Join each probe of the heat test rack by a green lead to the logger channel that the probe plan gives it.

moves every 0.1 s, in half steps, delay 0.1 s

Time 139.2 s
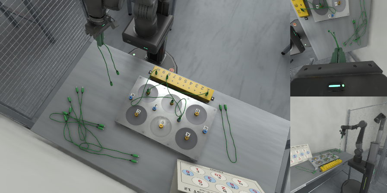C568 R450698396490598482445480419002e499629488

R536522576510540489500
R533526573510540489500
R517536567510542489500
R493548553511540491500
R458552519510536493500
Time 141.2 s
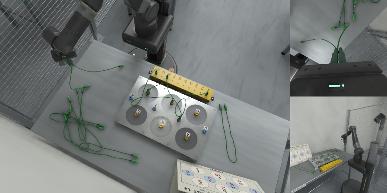C568 R396754400501600500405501468002e460646445

R458590484
R463592486
R471596489
R479594492
R488582497
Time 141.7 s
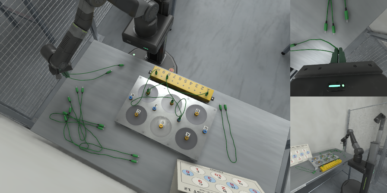C568 R384780396501600500405501467002e444661433

R495562498
R500532500
hold
R503498501
hold
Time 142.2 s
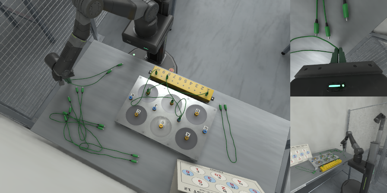C568 R382794395500600500405500467003e439670428

hold
hold
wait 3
R503512501
R502524499
R502522499
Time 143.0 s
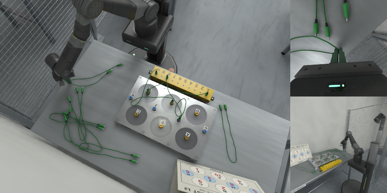C568 R382797395500600500405501467003e438672427

R502510499
R503504501
hold
hold
hold
